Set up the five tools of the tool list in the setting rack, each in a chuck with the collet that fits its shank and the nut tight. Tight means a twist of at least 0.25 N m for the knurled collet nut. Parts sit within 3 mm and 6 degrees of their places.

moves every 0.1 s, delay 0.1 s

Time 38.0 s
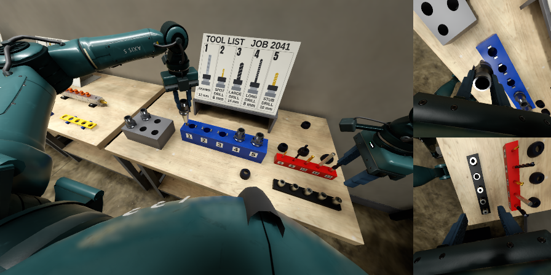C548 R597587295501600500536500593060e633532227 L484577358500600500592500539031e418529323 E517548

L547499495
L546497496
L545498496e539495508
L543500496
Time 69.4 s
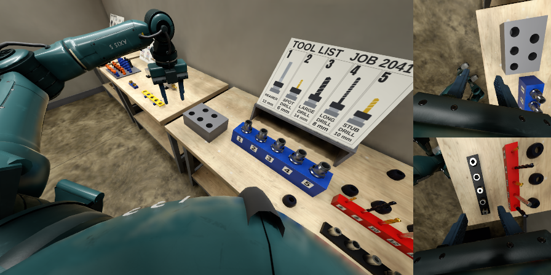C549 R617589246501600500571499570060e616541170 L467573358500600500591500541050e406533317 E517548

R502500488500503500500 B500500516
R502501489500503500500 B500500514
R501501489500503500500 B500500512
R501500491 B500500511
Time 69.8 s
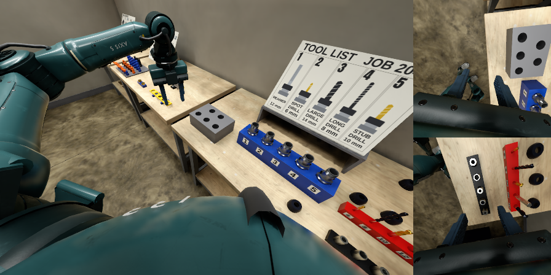C547 R620590240501600500575500566060e613543164 L470574358500600500592500540050e409533317 E517548

R501500493500502500500 B500500510
R501500494 B500500508
R501500495500501500500 B500500506
R501500496 B500500505
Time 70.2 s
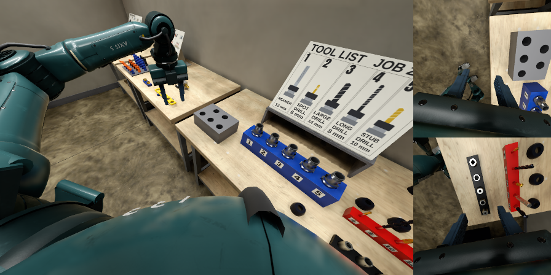C548 R623592244501600500575499566060e614545168 L470576363500600500591500542050e409535321 E517548

R500500497
hold
hold
hold
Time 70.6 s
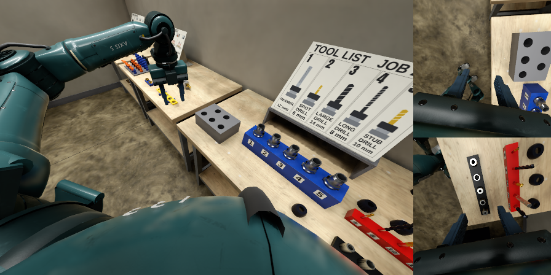C548 R623592242501600500576499565060e613546167 L471576363500600500591500541050e410535321 E517548

E494500
E473499
E442497
E408496
E380494
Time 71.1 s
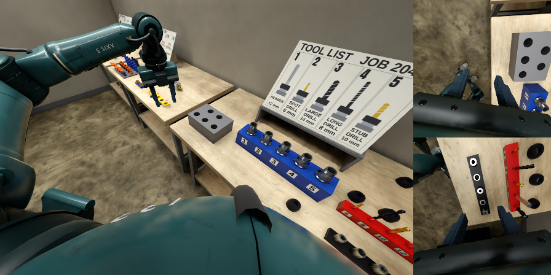C547 R620590241501600500573499568060e613543165 L464574356500600500590500544050e405533313 E509548

E364494
E362493
E376494
E401495
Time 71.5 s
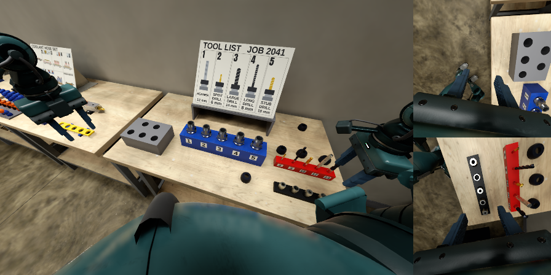C547 R600590299501600500531499595060e631544229 L407574322500600500556500583050e377533255 E476547

E437497
hold
hold
hold
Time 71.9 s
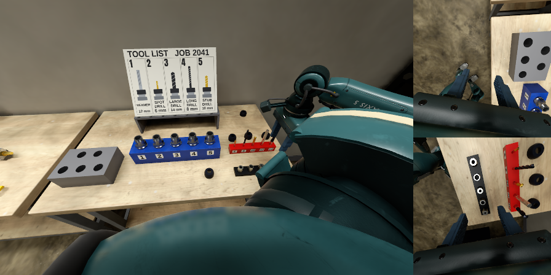C546 R562591331500600501491499600060e618544280 L376575277500600500519500598050e375534204 E460546

hold
hold
hold
R500503500500500500503e500507501 Le500504501
R499506500500500500495
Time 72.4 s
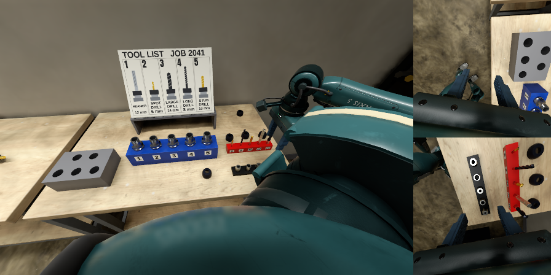C546 R560591333500600501488499599060e617544282 L375575274500600500517500599050e375534201 E460546

R498510500
R498515499500500500493
R497522499
R496526499500501500494
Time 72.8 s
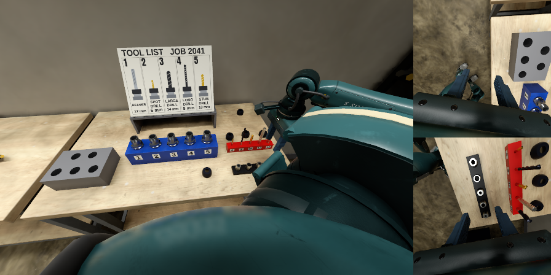C546 R557596335500600500488500599050e615544285 L373573276500600500517500599050e374533203 E460546

R496530499e499501504
R497533499500501500494
R497534499
R497534499
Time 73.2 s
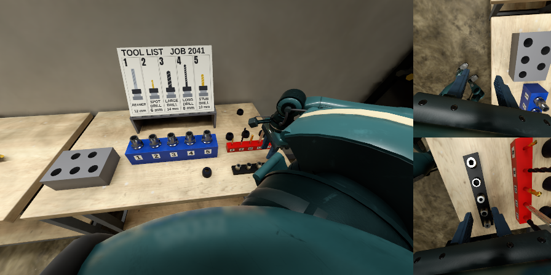C546 R555610334501600500489500599038e615543288 L373573276500600500517500599050e374533203 E460546

R498532500e498501510
R499528500
R499522500
R500517500
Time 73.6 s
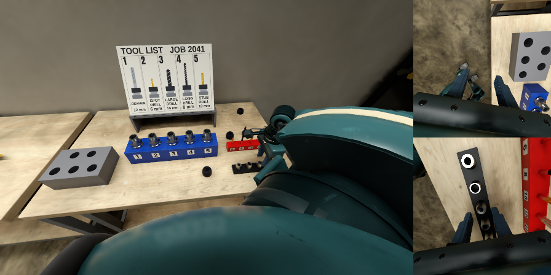C546 R555621334501600500489500599038e613541293 L373572276500600500517500599050e374533203 E460546

R500513500
R499508500
R499504500
R500501500
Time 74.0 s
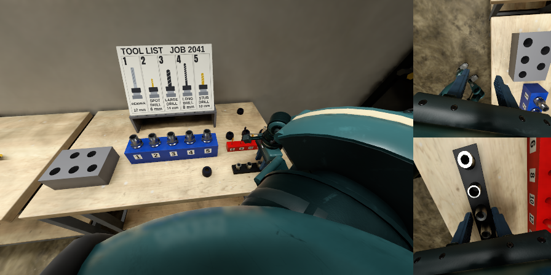C546 R555625334500600500489500599038e613541295 L373572276500600500517500599050e374533203 E460546

hold
hold
R499500499500500500492
R498501498500500500462
hold
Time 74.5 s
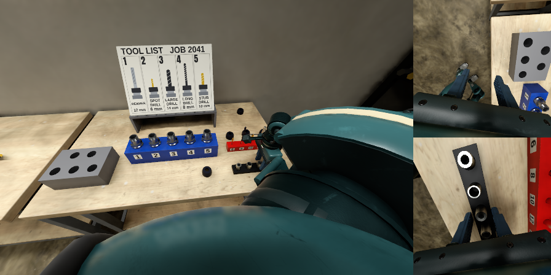C546 R554625334500600500490500599033e613541295 L373572276500600500517500599050e374533203 E460546

hold
hold
hold
hold
R500496500e500493501 Le500496499
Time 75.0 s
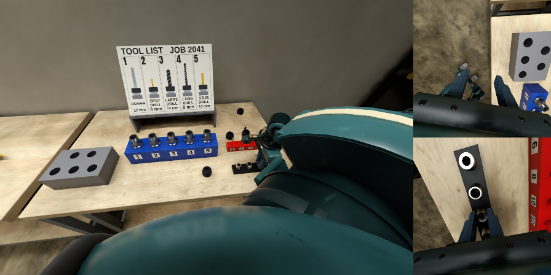C546 R554626334500600500489500599021e613541295 L373572276500600500517500599050e374533203 E460546

R501491499
R501483499
R499477500
R492471501
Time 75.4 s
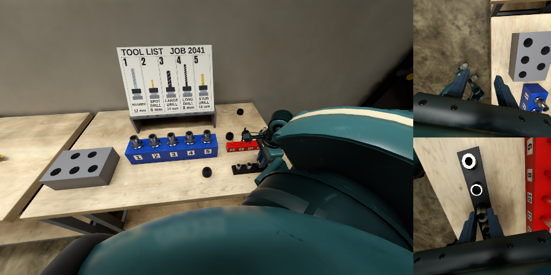C546 R554620333500600500490500599021e613540293 L373573276500600500517500599050e374533203 E460546

R484469501e498504505
R474470501
R466473501
R463475501
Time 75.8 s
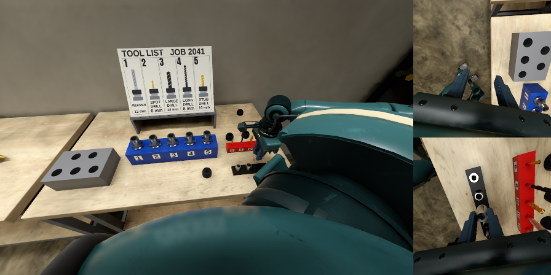C546 R546608332501600500490500599021e613542298 L375574274500600500517500599050e375533201 E460546

R463475502
R463475503
R462476503
R462478505
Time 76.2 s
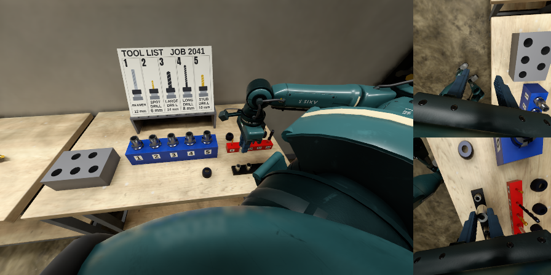C546 R529597333501600500490500599021e603540315 L375573274500600500517500599050e375533201 E460546

R461481508
R460484512
R459487514
R459491516
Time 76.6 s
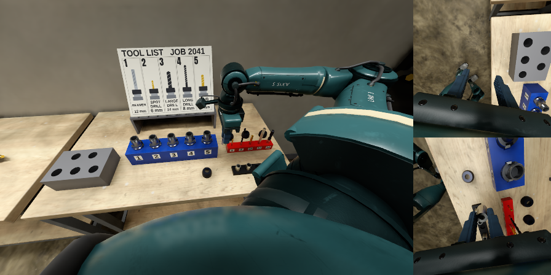C546 R512590337501600500490500599021e587537331 L375573274500600500517500599050e375533201 E460546

R459494519
R460497521e461491521
R462499522
R464499522
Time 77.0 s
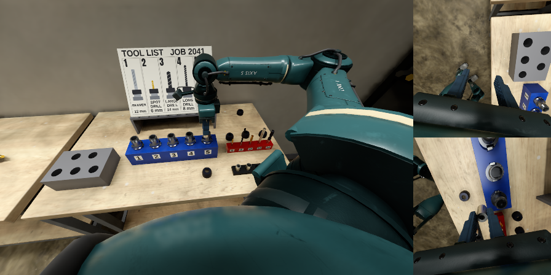C546 R495588346501600500490500599021e570534341 L375574274500600500517500599050e375533201 E460546

R466501520
R472504516
R480507512
R490509506
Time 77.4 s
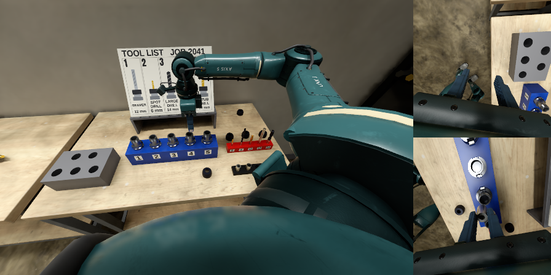C546 R483590353501600500490500599021e558534345 L375574274500600500517500599050e376533201 E460546

R497508502
R500505500
hold
hold
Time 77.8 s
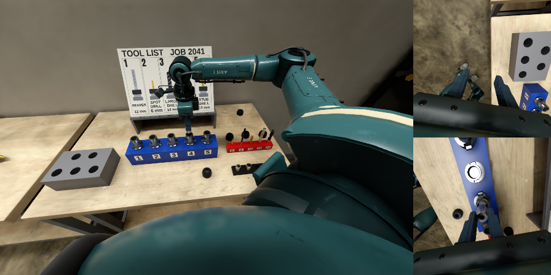C546 R482592354500600500490500599021e557535345 L375574274500600500517500599050e375533201 E460546

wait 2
R500501500
R500503500
R500505500
R500505500
R500505500
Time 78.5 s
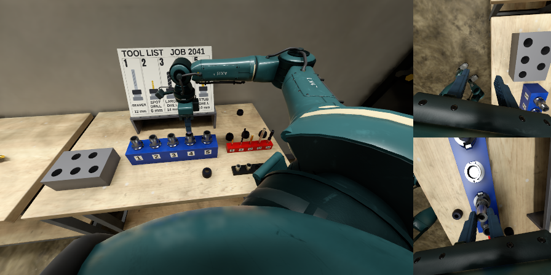C546 R482594354501600500490500599021e557536345 L375574274500600500517500599050e375533201 E460546

R499505500
R499505500
R500505500
R500505500
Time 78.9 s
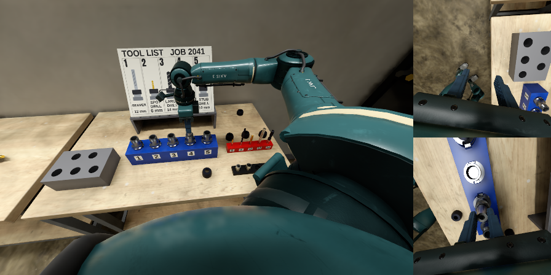C546 R482596354500600500490500599021e557536345 L375574274500600500517500599050e375533201 E460546

R500505500
R500505500
R500505500
R500505500e499498500
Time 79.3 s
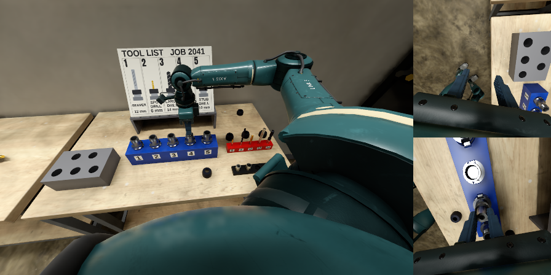C546 R482598354501600500490500599021e557537345 L375574274500600500517500599050e375533201 E460546

R500505500
R500504501
R500504500
R500503500
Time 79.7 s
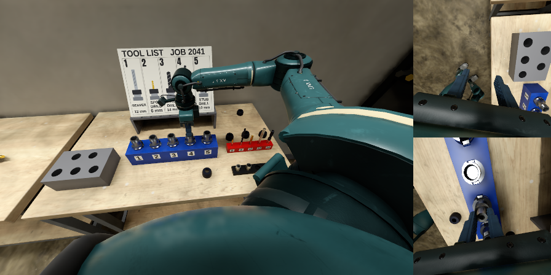C546 R482601354501600500490500599021e557537345 L375574274500600500517500599050e376533201 E460546

hold
R500501500
hold
hold
R500500500500500500517
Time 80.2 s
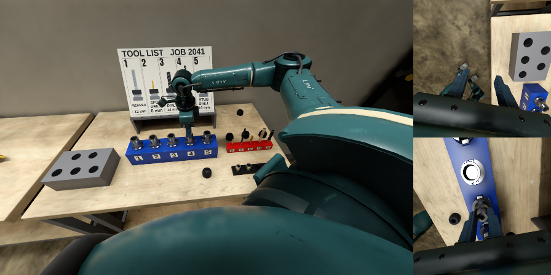C546 R482601354500600500490500599021e556537345 L375574274500600500517500599050e375533201 E460546

hold
hold
hold
hold
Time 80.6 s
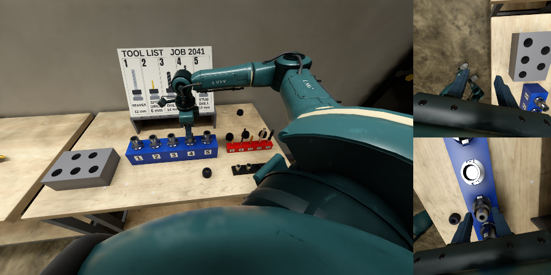C546 R482601354500600500490500599038e556537345 L375574274500600500517500599050e375533201 E460546

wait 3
R500496500
R500492500
R500485500
R502481498
R511483492
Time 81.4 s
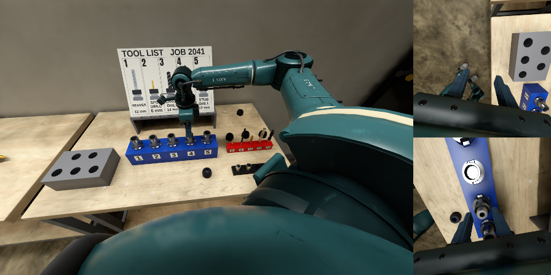C546 R482597354500600501490500599038e557536345 L375574274500600500517500599050e375533201 E460546

R521489486
R529496482
R534501478
R536503476
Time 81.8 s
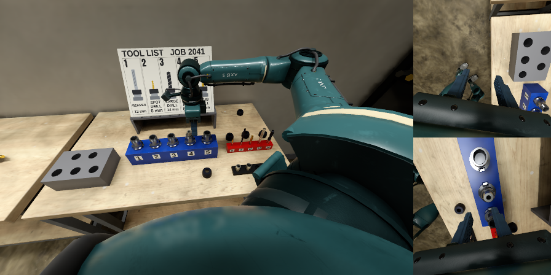C546 R492593348500600501490499599038e569536341 L375574274500600500517500599050e376533201 E460546

R535503475
R535506476
R536510477
R537513480
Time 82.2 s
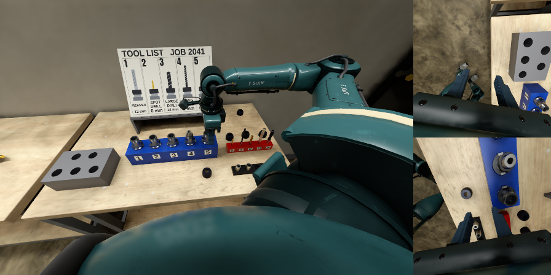C546 R507595337500600501490499599038e585538333 L375574274500600500517500599050e375533201 E460546

R537516484
R536522488
R534527492
R532530495e525506471
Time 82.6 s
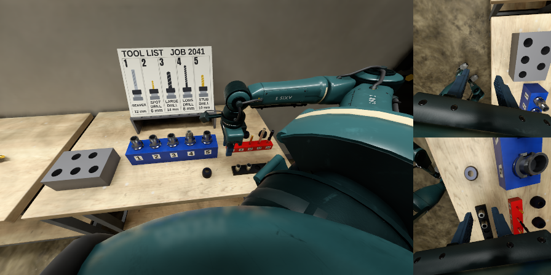C546 R523603330500600501490499599038e599540320 L375574274500600500517500599050e375533201 E460546

R529532497
R521533498
R511532499
R505529499
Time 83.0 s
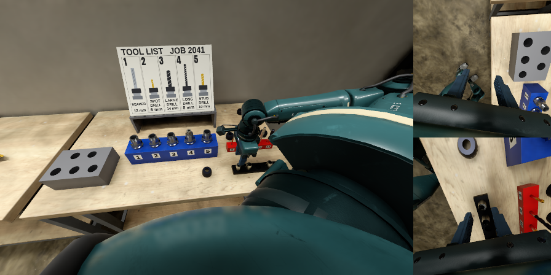C546 R532616331500600500489500599038e602540316 L373572276500600500517500599050e374533203 E460546

R502524500
R500517501
R499511500
R500505500
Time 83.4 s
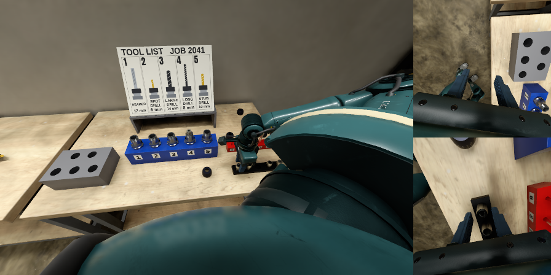C546 R532626331501600500489500599038e600540319 L373573276500600500517500599050e374533203 E460546

hold
hold
R499499500500500500492
R498499500500500500462
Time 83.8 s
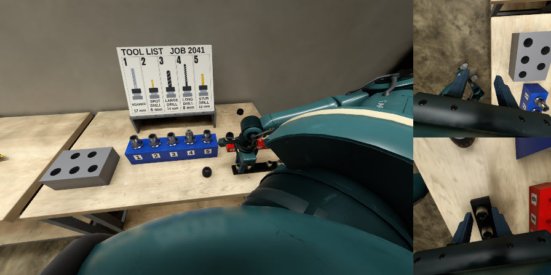C546 R532626331501600500490500599037e600540319 L373573276500600500517500599050e374533203 E460546

R498500500
hold
hold
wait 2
R500496500
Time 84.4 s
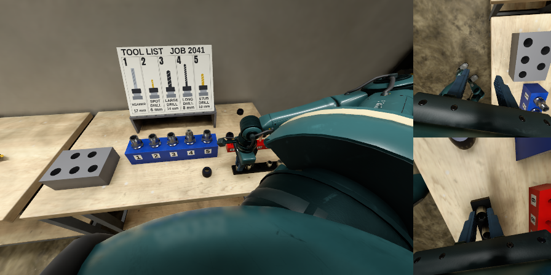C546 R532626331501600500489500599021e600540319 L373573276500600500517500599050e374533203 E460546

R500491500
R500483500
R500477500
R497470501
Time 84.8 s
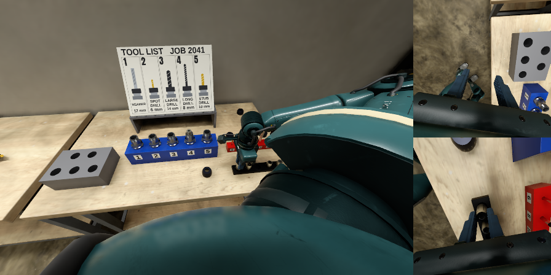C546 R532620331500600501490499599021e602539316 L373573276500600500517500599050e374533203 E460546

R492465503
R485462504
R478462505
R476464507
